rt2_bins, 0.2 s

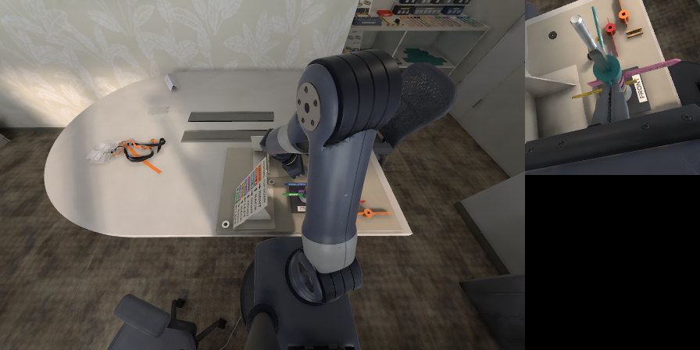R 404 -24 246, -1 -64 -77, -100 0 1, 2. Base. Head 0 56. Camera 12 153 818, 56 0 -83, 0 -100 0

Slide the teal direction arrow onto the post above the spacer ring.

0 128 128 124 128 128 128 255 128 128 128 128 128
